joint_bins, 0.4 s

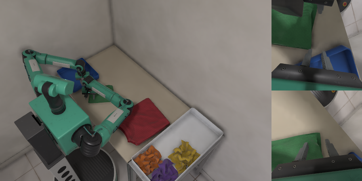R joints 69 -14 -92 86 -106 87 -131, 369 251 46, -8 7 -99, -77 63 11, 53. L joints 82 79 -99 125 -96 76 97, 415 377 73, -5 -7 -100, -78 63 -1, 30. Torso joints 646. Base. Camera -114 -799 1543, 43 44 -79, 72 -69 0

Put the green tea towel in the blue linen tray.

130 128 130 129 130 129 129 116 128 128 128 128 128 128 128 71 128 128 128 128
